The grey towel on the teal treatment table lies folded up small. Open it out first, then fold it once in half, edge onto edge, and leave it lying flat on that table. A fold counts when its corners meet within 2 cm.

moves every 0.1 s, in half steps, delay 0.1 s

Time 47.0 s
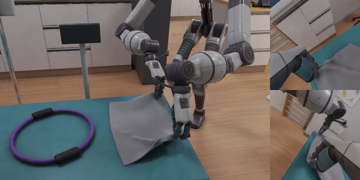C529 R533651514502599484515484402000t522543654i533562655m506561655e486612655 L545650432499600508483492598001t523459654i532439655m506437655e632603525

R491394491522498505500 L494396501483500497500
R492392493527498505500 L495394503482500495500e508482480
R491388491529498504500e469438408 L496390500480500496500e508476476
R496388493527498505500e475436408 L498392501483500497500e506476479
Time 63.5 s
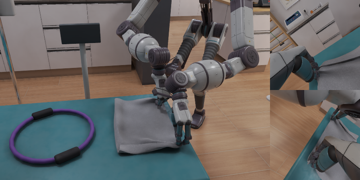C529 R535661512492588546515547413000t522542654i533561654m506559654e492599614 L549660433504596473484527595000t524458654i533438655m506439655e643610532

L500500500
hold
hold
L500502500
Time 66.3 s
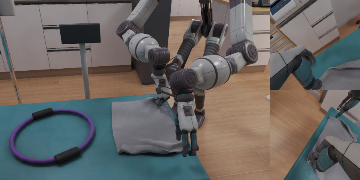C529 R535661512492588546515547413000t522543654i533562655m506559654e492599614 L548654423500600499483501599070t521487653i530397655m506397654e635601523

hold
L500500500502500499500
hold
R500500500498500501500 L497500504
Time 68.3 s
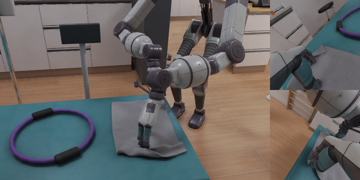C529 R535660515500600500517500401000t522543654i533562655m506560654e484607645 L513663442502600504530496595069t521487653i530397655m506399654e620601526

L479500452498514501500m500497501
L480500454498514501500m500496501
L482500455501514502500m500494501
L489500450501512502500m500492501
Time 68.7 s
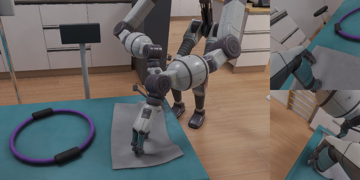C529 R535660515500600500517500401000t522543654i533562655m506560654e484607645 L509663432502600503540496592068t521487653i530397655m506401654e612594523

L492502448498510501500m500497500
L491500451498510501500
L495494453498510501500
L496482460m499500500
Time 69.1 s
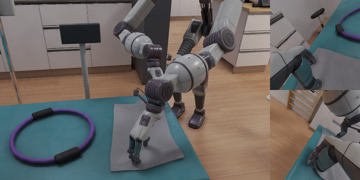C529 R535660515500600500517500401000t522543654i533562655m506560654e484608645 L507662421502600504547496588070t521487653i530398655m506396655e603585519

R500500500 L506464477500498500500m500501500
L520450495500490500500
L544466516503478501500e578538491
L562484532506468499500
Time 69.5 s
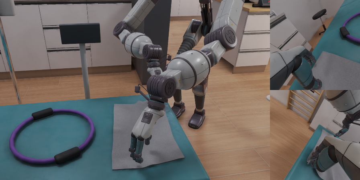C529 R535660515500600500517500401000t522543654i533562655m506560654e484607645 L510655418502600504544496590070t521487653i530397655m506396655e602581517

L575496539508464498500
L577498543510462497500
R500500500 L579498544510462497500
L580498545510464497500
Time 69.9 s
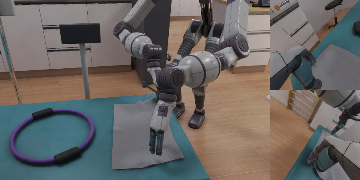C529 R535660515500600500517500401000t522543654i533562655m506560654e484607645 L525653427500600509518491598070t521487653i530397655m506396655e621592518

L582498545510464497500
L577498543510464497500
L567498536509468496500
L554498529507476496500e535512507
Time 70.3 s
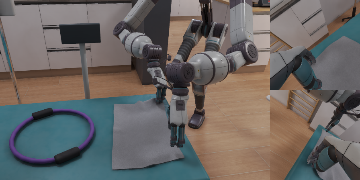C529 R535660515500600500517500401000t522543654i533562655m506560654e484607645 L542652436497599514492485599070t521487653i530397655m506396655e635600522

L531500518505486497500
hold
L501500502
hold
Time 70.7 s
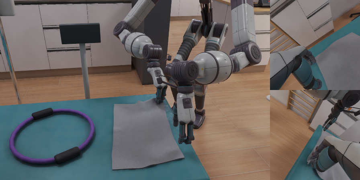C529 R535660515500600500517500401000t522543654i533562655m506560654e484607645 L548652439496599517483483597070t521487653i530397655m506396655e640602524

hold
hold
R500502500
hold
hold
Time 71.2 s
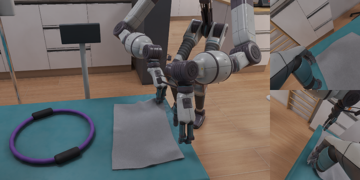C529 R535660515500600500517500401000t522543654i533562655m506560654e484607645 L548652439497598517483483597070t521487653i530397655m506396655e640602524

R500500500
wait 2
L489512483492500497500t500497500i500503500m500504500
L479522466483500497500t500493500i500507500m500507500
L469528459480500496500t500495500i500505500m500505500
L470528461479500497500t500496500i500505500m500505500
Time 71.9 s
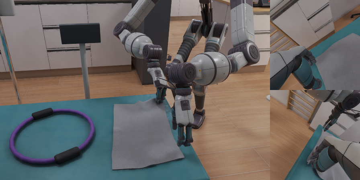C529 R535660515500600500517500401000t522543654i533562655m506560654e484608645 L546654435498599512483488598064t521484653i530400655m506400655e637601523

L479526470484500499500t500497500i500505500m500505500
L488526484490500498500t500497500
L493526490494500501500t500500499i500501500m500501500
L496526497t500494499i500504499m500502499
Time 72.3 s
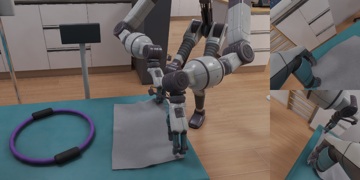C529 R535660515500600500517500401000t522543654i533562655m506560654e484608645 L541660429501600502483499599053t522480653i530406655m506406655e630601524

L500518500t500499500i500500499m499500500
Lt500499500i500502500m500501500
Lt500496500i500504500m500502500
Lt500493500i500506500m500503500
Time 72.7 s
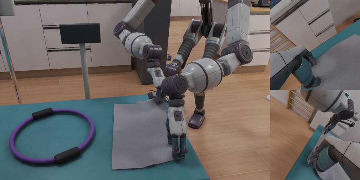C529 R535660515500600500517500401000t522543654i533562655m506560654e484608645 L541663428500600500483500599050t521478653i530408654m506407654e629601524

Lt501492499i500506499m500504499
L501504502t501486498i500510499m500506499
L500504504t502481496i500513497m500508498
L500504504t501482496i500511498m500507499
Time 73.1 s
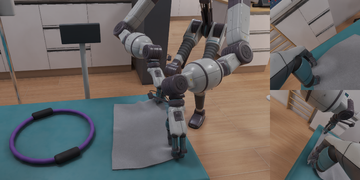C529 R535660515500600500517500401000t522543654i533562655m506560654e484608645 L541664428500600500483500599038t522471652i530415654m506411654e629602524

L498502505t501487497i500509498m500507499
L499500507i500506499m500506500
L497500508t500495499i500506499m500505500
L499502507t500495500i500505500m500505500
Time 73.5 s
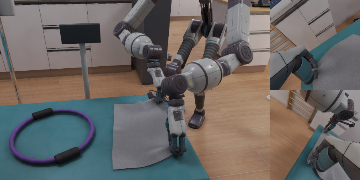C529 R535660515500600500517500401000t522543654i533562655m506560654e484608645 L541664429500600500483500599008t523452649i530427651m506421652e630602525

L499502507t500495499i499505499m500504500
L499500507t500493499i499507499m500504500
L499502507t500492498i500508498m500505499
L498502505i500509498
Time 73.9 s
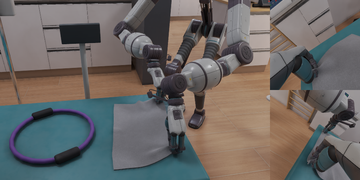C529 R535660515500600500517500401000t522543654i533562655m506560654e484608645 L540664431500600500483500599004t523451649i529428652m506426653e630603526

L499502507t501491497i500510497m500505499
L499502507
L499502507t501490497i500510497
L499502507m501504499e503498496
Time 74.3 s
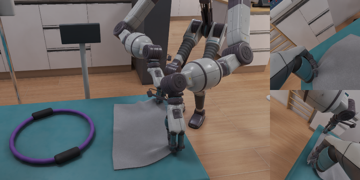C529 R535660515500600500517500401000t522543654i533562655m506560654e484608645 L540664432500600500483500599002t523451650i530429653m506429653e631603526

L499502507t500489497i500511497
L499502507t500488496m500504499
L498502505i499512496m500505499
Lt500487496
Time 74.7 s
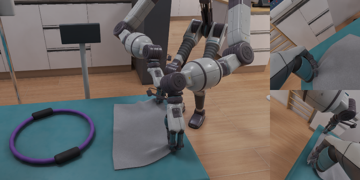C529 R535660515500600500517500401000t522543654i533562655m506560654e484608645 L540663433500600500483500599001t523451651i530430654m506429653e632603526

L499502503m500505498
Li500513496m500505498
Lt501486495m500506498
Li499514495
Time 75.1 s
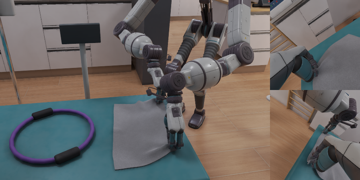C529 R535660515500600500517500401000t522543654i533562655m506560654e484608645 L540663434500600500483500599000t523451651i530430654m505431653e632603526

Lt500485495
L500504500i499514495m501505498
hold
R495490498 L502490499m501506498
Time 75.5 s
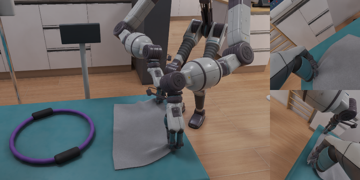C529 R535660515500600500517500401000t522543654i533562655m506560654e484608645 L540663434500600500483500599000t523451652i530430655m506431654e632603526

R486472494 L501464497t501484494
R479458493 L502444495i499515494
R479452493 L501434493
R484462494 L500450496
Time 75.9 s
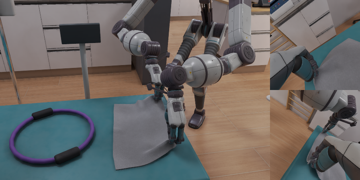C529 R532654514500600500517500401000t522543654i533562655m506560654e482606644 L540655433500600500483500599000t523451652i529430655m506433654e633602525

L499476498
R497498499
hold
hold
hold
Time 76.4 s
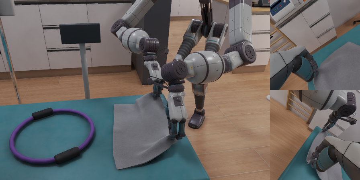C529 R530650513500600500517500401000t522543654i533562655m506560654e480604643 L540650433500600500483500599000t523451652i529430655m506433654e633601523

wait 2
R496466497503500501500 L500464500496500497500e507490488
R494428496507500501500 L500426500492500497500e511484481
R491404495510500502500 L499404498490500498500e511480481
R493402495512500503500 L500402500490500498500e506478481
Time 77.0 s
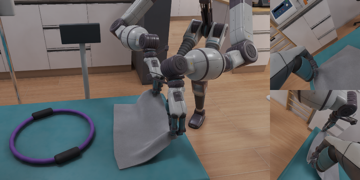C529 R529643512499600502517502401000t522543654i533562655m506560654e478601641 L540642433501600497483503598000t523451652i529430655m506433654e634599521

R492402493512500503500 L500400500490500498500e504476480
R495400494512500501500 L501402502490500498500e504476480
R500400496510500502500 L504402500491500500500e506476479
R505402497509500505500 L509402500494500501500e507476479
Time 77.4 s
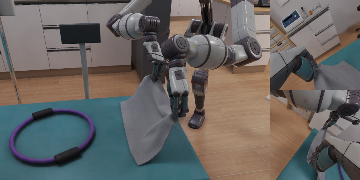C529 R527622512498599510516510402000t522543654i533562655m506560654e474592631 L540621433501599489483511598000t523451652i529430655m506433654e636595518

R513406500507500505500 L514408502495500503500e511478481
R518410500505498506500 L517410503495500504500e514480482
R522410500504498507500 L522410505496502506500e516480483
R523412502502500508500 L522414505498502505500e516478483
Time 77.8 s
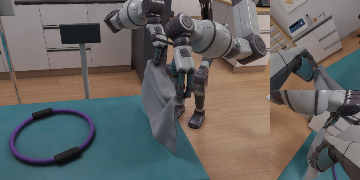C529 R530601512494599514516515403000t522543654i533562655m506560654e472583621 L543600433499599484483516597000t523451652i529430655m506433654e638590513

R521420503502500508500 L520422504498500505500t501484494e512478483
R517436503503500505500 L517436503497500504500
R509464500 L508464503499500503500
hold
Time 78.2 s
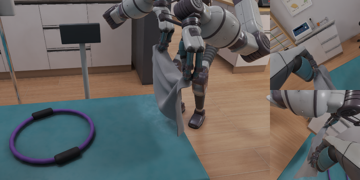C529 R534585513489598515515517403000t522543654i533562655m506560654e472575612 L547584434495598481483518597000t523451652i529430655m506433654e642586510

L499500498
hold
hold
hold
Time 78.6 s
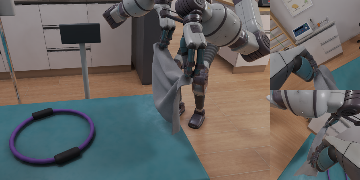C529 R534583512489598516515517403000t522543654i533562655m506560654e472574610 L547582434494598482483517597000t523451652i529430655m506433654e641586510

hold
hold
hold
hold
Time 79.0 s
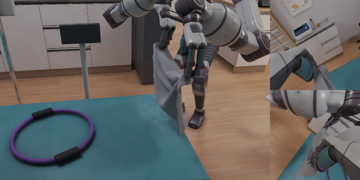C529 R534583512489598516515517403000t522543654i533562655m506560654e472574610 L547582434494598482483517597000t523451652i529430655m506433654e641586510

hold
hold
hold
hold
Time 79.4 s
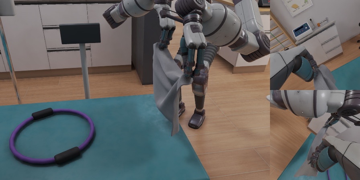C529 R534583512489598516515517403000t522543654i533562655m506560654e472574610 L547582434494598482483517597000t523451652i529430655m506433654e641586510

hold
hold
hold
hold
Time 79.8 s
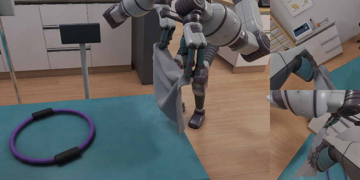C529 R534583512489598516515517403000t522543654i533562655m506560654e472574610 L547582434494598482483517597000t523451652i529430655m506433654e641586510

hold
hold
hold
hold
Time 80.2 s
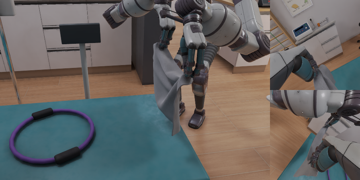C529 R534583512489598516515517403000t522543654i533562655m506560654e472574610 L547582434494598482483517597000t523451652i529430655m506433654e641586510

hold
hold
hold
hold
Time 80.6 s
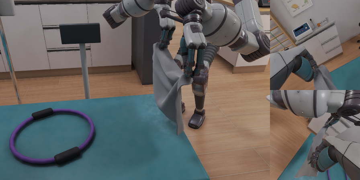C529 R534583512489598516515517403000t522543654i533562655m506560654e472574610 L547582434494598482483517597000t523451652i529430655m506433654e641586510

hold
hold
hold
hold
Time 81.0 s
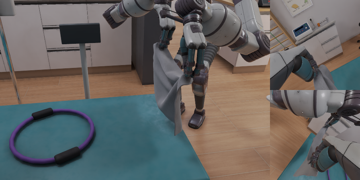C529 R534583512489598516515517403000t522543654i533562655m506560654e472574610 L547582434494598482483517597000t523451652i529430655m506433654e641586510

hold
hold
hold
hold
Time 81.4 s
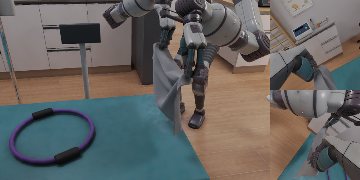C529 R534583512489598516515517403000t522543654i533562655m506560654e472574610 L547582434494598482483517597000t523451652i529430655m506433654e641586510

hold
hold
hold
hold
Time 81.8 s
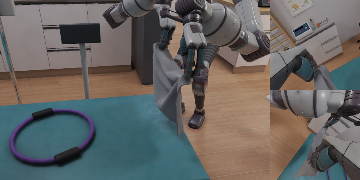C529 R534583512489598516515517403000t522543654i533562655m506560654e472574610 L547582434494598482483517597000t523451652i529430655m506433654e641586510

hold
hold
hold
hold
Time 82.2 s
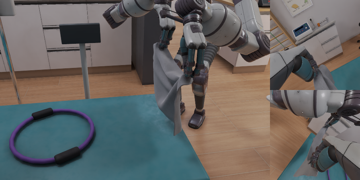C529 R534583512489598516515517403000t522543654i533562655m506560654e472574610 L547582434494598482483517597000t523451652i529430655m506433654e641586510

hold
R495522498 L496522500
R488544499e494512521 L488546499
R484556499 L486558498
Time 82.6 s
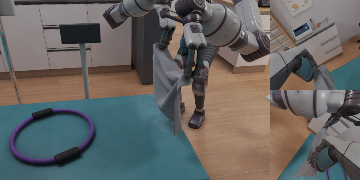C529 R534585512489598516515517403000t522543654i533562655m506560654e472575611 L547583434494598482483517597000t523451652i529430655m506433654e641586510

R483556497 L485556496
R483558497 L483556497
R479556497 L479556497e493514512
R469560495499502503500 L467560496498500501500e486512512
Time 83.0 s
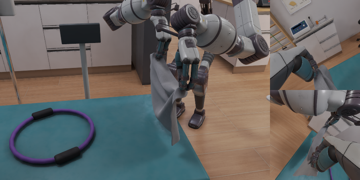C529 R530597512489598516515518403000t522543654i533562655m506560654e472579617 L544596433495598482483517597000t523451652i529430655m506433654e640591514

R456562492500502504500 L457564494496500502500
R442568491501504506500 L445568491495500504500
R432570489501506506500 L435568490495500504500
R429570488500506504500 L429570490495500504500
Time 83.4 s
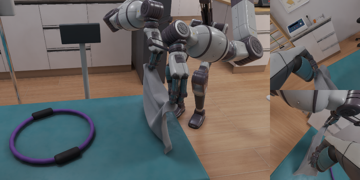C529 R521611510486598517513519403000t522543654i533562655m506560654e471583622 L534610432493598481482518597000t523451652i529430655m506433654e634594517

R429568488500506504500 L426568490494500505500
R428568489499506507500e493506521 L428568489494502505500e443502515
R429568488499506507500e495504518 L428568489495502504500e442496513
R429568488499508507500e500508513 L430570490495500504500e436494516
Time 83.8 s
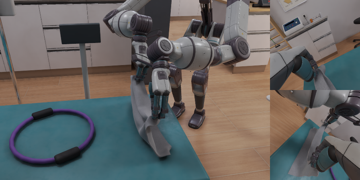C529 R505626508483597518508520402000t522543654i533562655m506560654e470585627 L519625429491597478482520596000t523451652i529430655m506433654e621595521

R431568487501506506500e503510510 L431568491494500505500
R448566490504504503500e507510501 L450564493492500502500
R474560493506502499500e510510493 L475560499492500497500
R511546499510496493500 L509544505489498492500
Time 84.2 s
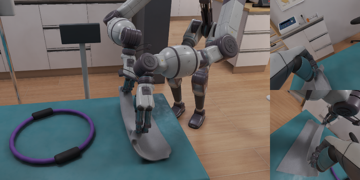C529 R492641505481596521503522403000t522543654i533562655m506560654e471587629 L505640427489596475482523596000t523451652i529430655m506433654e608594524

R538530501514494488500 L536530509488498488500
R553520503515492486500 L551522513488498486500
R555520504515492486500 L554524514490498485500
R554520505514494487500 L550520511490498485500
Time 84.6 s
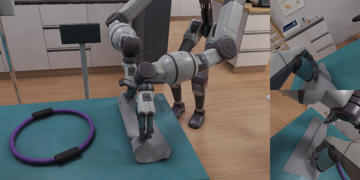C529 R498648506487595530509531405000t522543654i533562655m506560654e474589624 L511648429498595468483532593000t523451652i529430655m506433654e610598526

R542516504513494489500 L543518510492498488500
R526508503508496494500 L525508506495498494500
hold
hold
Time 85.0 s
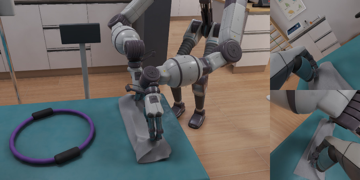C529 R507652507493592538515538409000t522543654i533562655m506560654e478590620 L520651430506592462485538591000t523451652i529430655m506433654e617602527

L498500501
L500500500502500499500
R502500499
hold
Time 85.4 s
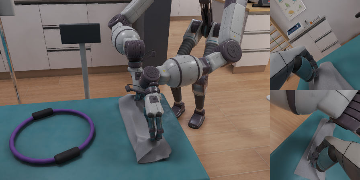C529 R507652507493592538515539409000t522543654i533562655m506560654e478590620 L520651430506592462485538591000t523451652i529430655m506433654e617601527

R500500500
hold
hold
hold
R508508503504496500500 L519508506495496498500
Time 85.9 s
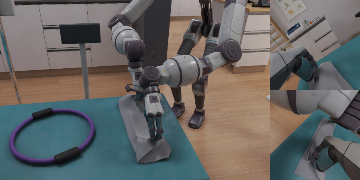C529 R507652507493592538515539409000t522543654i533562655m506560654e478590620 L520651430506593463485538591000t523451652i529430655m506433654e617601527

R517516507510492502500 L536516514488492497500
R521520507512490503500 L544524516488490497500e529518510
R517522507512490503500 L538524515488490497500
R513528505 L529528508
